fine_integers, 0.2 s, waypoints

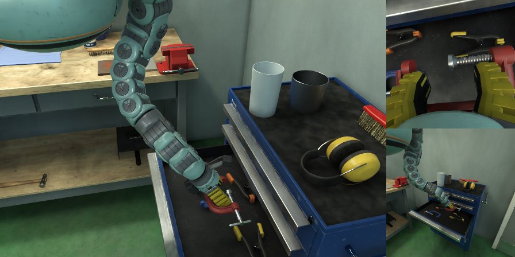R 386 -178 191, 60 1 -80, 0 -100 -1, 55. Camera 143 -827 894, 19 80 -57, 97 -23 1
38610,-17769,19098,-29705,32,-9927,5517

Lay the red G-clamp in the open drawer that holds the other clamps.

38637,-17764,17386,-29729,11,-9936,6808
